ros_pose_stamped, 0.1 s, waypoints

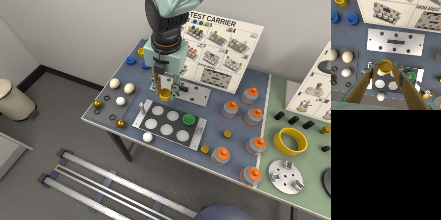R 576 -437 97, 1 -1 -100, -100 0 -1, 51. Base. Camera 404 -31 680, 20 -47 -86, -92 -39 0
pose: {position: {x: 0.5756, y: -0.4372, z: 0.0972}, orientation: {x: -0.708, y: 0.706, z: -0.009, w: 0.001}}
gripper: {position: 0.0509}
base: {forward: 0.0000, left: 0.0000, turn_left: 0.000}

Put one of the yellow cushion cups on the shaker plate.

pose: {position: {x: 0.5458, y: -0.4092, z: 0.0899}, orientation: {x: -0.709, y: 0.705, z: 0.001, w: 0.003}}
gripper: {position: 0.0459}
base: {forward: 0.0004, left: 0.0000, turn_left: 0.000}
